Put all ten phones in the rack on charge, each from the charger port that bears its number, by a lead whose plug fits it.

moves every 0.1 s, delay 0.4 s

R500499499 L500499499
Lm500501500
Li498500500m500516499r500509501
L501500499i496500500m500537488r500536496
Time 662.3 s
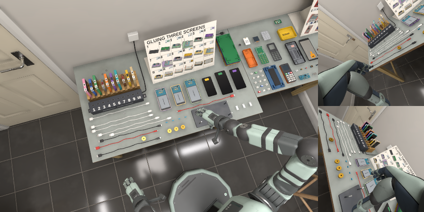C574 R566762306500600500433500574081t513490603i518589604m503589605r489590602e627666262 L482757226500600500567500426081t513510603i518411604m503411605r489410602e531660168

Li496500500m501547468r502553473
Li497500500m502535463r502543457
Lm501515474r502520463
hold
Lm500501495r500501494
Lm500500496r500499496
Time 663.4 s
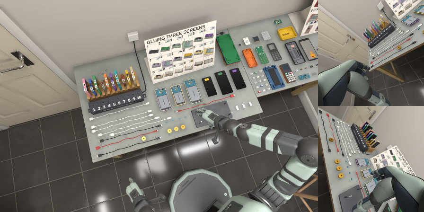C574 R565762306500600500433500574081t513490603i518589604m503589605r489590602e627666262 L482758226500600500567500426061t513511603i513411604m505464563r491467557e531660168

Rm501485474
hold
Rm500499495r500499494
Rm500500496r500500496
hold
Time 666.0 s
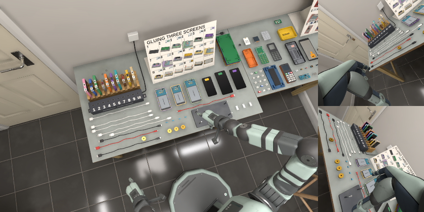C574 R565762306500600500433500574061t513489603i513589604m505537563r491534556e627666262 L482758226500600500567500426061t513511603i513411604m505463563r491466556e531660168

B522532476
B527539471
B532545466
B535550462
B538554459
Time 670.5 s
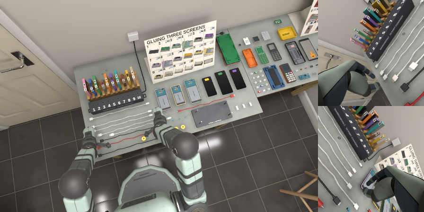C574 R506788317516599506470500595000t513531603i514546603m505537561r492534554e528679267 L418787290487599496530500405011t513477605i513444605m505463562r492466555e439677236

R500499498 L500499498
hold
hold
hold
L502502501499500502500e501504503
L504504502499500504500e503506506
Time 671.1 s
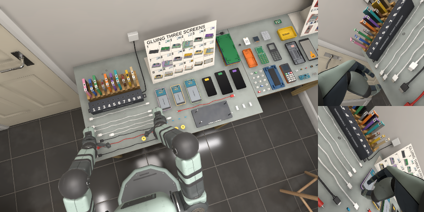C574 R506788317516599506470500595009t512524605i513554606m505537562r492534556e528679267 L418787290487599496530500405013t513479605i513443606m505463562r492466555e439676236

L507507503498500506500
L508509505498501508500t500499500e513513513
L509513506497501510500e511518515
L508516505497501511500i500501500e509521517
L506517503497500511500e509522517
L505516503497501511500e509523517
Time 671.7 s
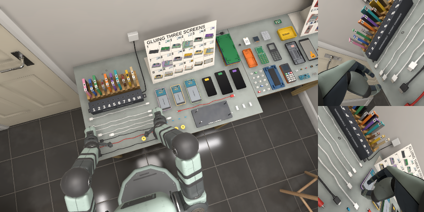C574 R506788317516599506470500595009t512524605i513554606m505537562r492534556e528679267 L420789291481598494530500405013t513479605i513443606m505463562r492466555e443680239

L505517502497501511500e508525516
L505518500497501510500e507526516
L504517499498500510500e505526515
L501515499498500509500e503525513
L501513498498500507500e501522510
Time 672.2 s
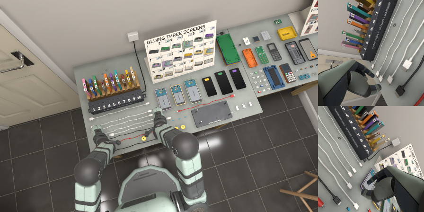C574 R506788317516599506470500595009t512524605i513554606m505537562r492534556e528679267 L422796293464593489528500404012t513478605i513443606m505463562r492466555e447688246

L500509498499500505500
L500505498
L500501499500500501500
L500499499
hold
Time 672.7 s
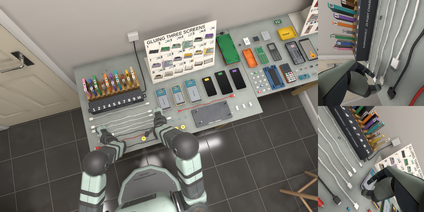C574 R506788317516599506470500595009t512524605i513554606m505537562r492534556e528679267 L424805293449585485528500404012t513478605i513444606m505463562r492466555e449701253

hold
L499501500e493504502
L499502500
L499503499e490506504
L500503499
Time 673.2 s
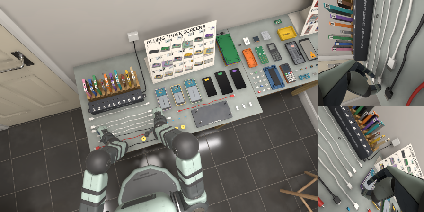C574 R506788317516599506470500595009t512524605i513554606m505537562r492534556e528679267 L424806293448584485528500404012t513478605i513444606m505463562r492466555e450702253

L500504499e490507504
L500503499
L499502499e490506503
L500502499
L499503499e490507503
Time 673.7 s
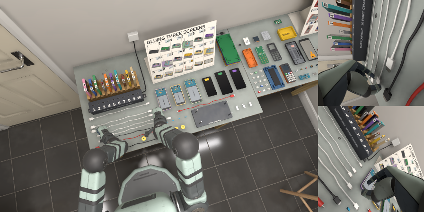C574 R506788317516599506470500595009t512524605i513554606m505537562r492534556e528679267 L423807294448584485528500404012t513478605i513443606m505463562r492466555e447704254

L500503499
L500503499e490507503
L500502499
hold
L500499499
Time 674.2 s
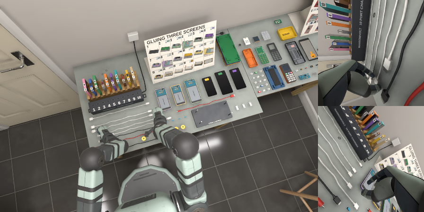C574 R506788317516599506470500595009t512524605i513554606m505537562r492534556e528679267 L423809294448584485528500404012t513478605i513444606m505463562r492466555e443707256

hold
hold
hold
hold
hold
L499500499t500498500i500503500
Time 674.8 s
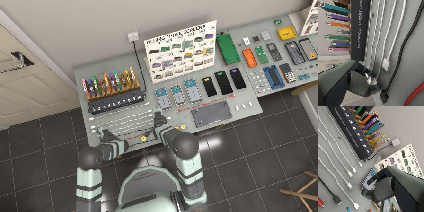C574 R506788317516599506470500595009t512524605i513554606m505537562r492534556e528679267 L423809294448584485528500404012t513478605i513444606m505463562r492466555e441708256

Lt500495500i500505500
Li500506500
Lt500495500i500506500
Lt500495500i501507500
Lt500495499i501507498
Lt501487495i502515494m500500498r500500498
Lt502481492i504520491m500500497
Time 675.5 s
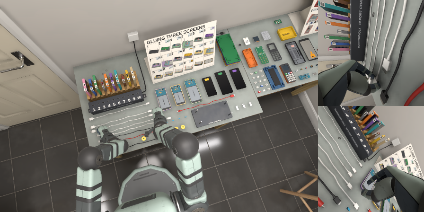C574 R506788317516599506470500595009t512524605i513554606m505537562r492534556e528678267 L423809294447584485528500404006t513474605i513447606m505463562r492466555e441708256

Lt502486495i503514495r500500497
L501499498t501491497i501509496m500500497
L502498498t502489496i500512495m500500497r500500498
L501494499t502488496i501513495r500500498e493498499
L500492499t502491497i501509497m500500497r500500498
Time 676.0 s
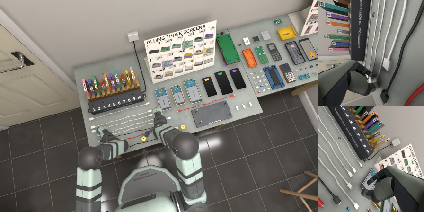C574 R506788317516599506470500595009t512524605i513554606m505537562r492534556e528679267 L423809294447584485528500404003t513473604i515450606m505463560r492466554e441708256

L500493499r500500498e490499500
Lm500500498r500500498
Lm500500498r500500498
hold
hold
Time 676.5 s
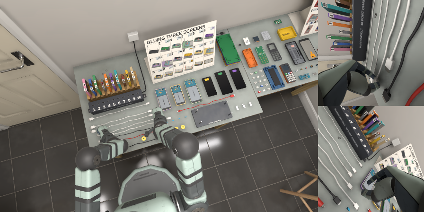C574 R506788317516599506470500595009t512524605i513554606m505537562r492534556e528678267 L424807294448584485528500404004t513473604i514450605m505463556r492466550e438707256

R499501499501500498500 L500498498500501499500m500499499r500499499
R497503498501500496500 L500497498501501497500
R495506498502500494500 L499497499502500495500
R494508498502501492500 L499497499502499494500
R494510498503501491500 L499496499502500493500r500499499
R494511498503500490500 L500496499502500492500
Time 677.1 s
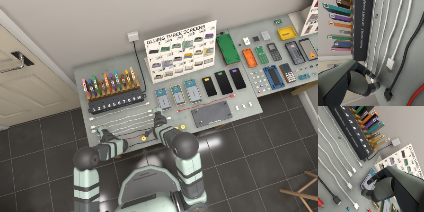C574 R506788317517598506470499595009t512524605i513554606m505537562r492534556e527679267 L424807294448584485528500404004t513473604i514450605m505463554r492466548e437707256

R495512498503500489500e475519502 L500496499502500492500
R495511499503501489500e481521506 L500495499502500492500
R495511499504501489500e484522508 L500495499502500492500
R496511499504500489500t500501500e485523508 L500494499503500492500
R497511499503500489500e486524508 L500495499503500492500
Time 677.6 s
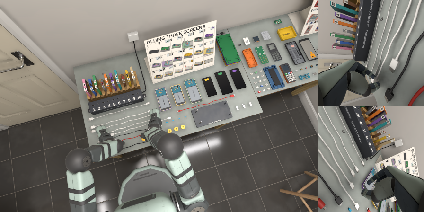C574 R504794317532594510470500595009t512524605i513554606m505537562r492534556e512686266 L424805294459590488528500404005t513473604i514450605m505462553r492464547e429702253

R498511499503500489500e487524508 L500495498502500492500
R499511499503501490500 L500495499502500491500
R499511499503500491500e487524504 L499495499503500490500t503490497
R500510499503500492500 L499495499503500490500
R500509498502500493500e492520504 L500496498503500491500
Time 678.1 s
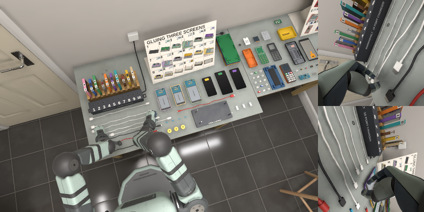C574 R502799317550585515471500596008t512525605i513554606m505537562r492534556e504697270 L424803294472596492528500404005t513473604i514450605m505462553r492464547e419698249

R501506499502500494500 L500496499502500493500
R501504499501500496500e499513504 L501497500501500495500
R501502499 L501499500501500497500t500490497
hold
L501499499
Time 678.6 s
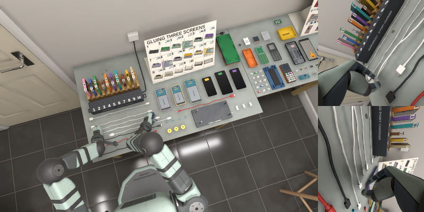C574 R502805317562576518472500596008t512525605i513554606m505537562r492534556e499707271 L424801294488599497528500404005t515473604i514450605m505462553r492464547e409696244

hold
hold
hold
R501500500
R502500500 L502499499
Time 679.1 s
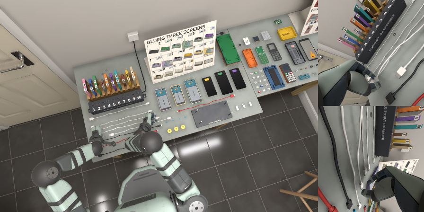C574 R502805317564574519472501596008t512525605i513554606m505537562r492534556e499708272 L424801294492600498528500404005t514473604i514450605m505462553r492464547e407697243

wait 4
R501501499
R501502498e503506505
R501503499e505508507
R501503499e505508507
R500503499
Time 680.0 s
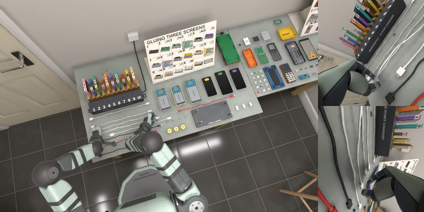C574 R502806317564574519472501596008t512525605i513554606m505537562r492534556e499708272 L424801294492600498528500404005t514473604i514450605m505462553r492464547e407697243

R500503499
R501503499
R502503499
R502503499
R501503499
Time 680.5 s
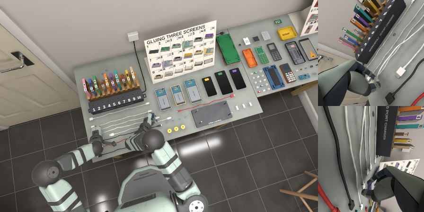C574 R502807317564575519472501596008t512525605i513554606m505537562r492534556e501711274 L424801294492600498528500404005t514473604i514450605m505462553r492464547e407696243

R501503500
R501503500
R501502499i500499500
R501499499
hold
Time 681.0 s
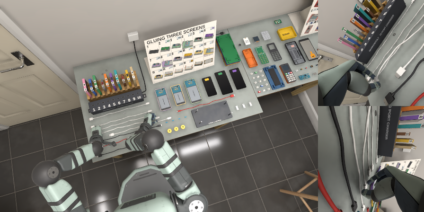C574 R502809317564574519472500596008t512525605i513555606m505537562r492534556e500712275 L424801294492600498528500404005t514473604i514450605m505462553r492464547e407696243

Rt502500500
hold
hold
R501500499 Lt500490497
Rt500503500i500496500
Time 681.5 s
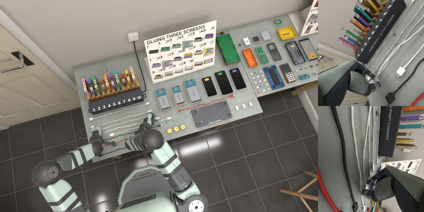C574 R502809317564574519472501596008t512525605i513554606m505537562r492534556e500713275 L424801294492600498528500404005t514473604i514450605m505462553r492464547e407696243

Rt501506500i501494500
Rt500506500i501493500
Rt501507500i501493500
Rt501505499i501496499
Rt502520493i503481492m500500499r500500498
Rt504533485i506468483m500500497
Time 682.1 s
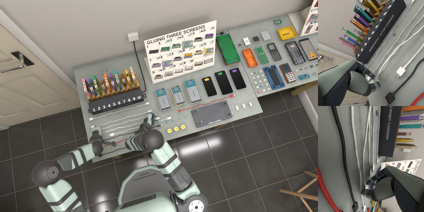C574 R502809317564574519472501596005t512526605i513551606m505537562r492534556e500713275 L424801294492600498528500404005t514473604i514450605m505462553r492464547e407696243

R501501499500500500500t506539479i506463476r500500497
Rt508534481i504470479m500500497
Ri505473481m500500497r500500498
Rt512535481r500500498
Rt516528486i504483488m500500497r500500498
